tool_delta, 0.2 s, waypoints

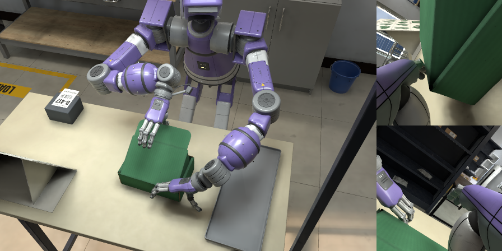R -125 916 778, -11 95 -29, -33 -31 -89, 96, tips 15 -37 106, 21 129 107, 4 130 108, -13 131 104. L -61 1072 601, -22 93 -31, 93 10 -35, 96, tips 15 36 107, 20 -129 107, 4 -130 108, -12 -131 105. Base. Camera 1916, -1 74 67, 100 2 0

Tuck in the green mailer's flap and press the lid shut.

R500493510490500500500t500502502i500500500m500500500r500499501 L500499500500500500499t500500500i501500500m500500500r500500500 B500500500
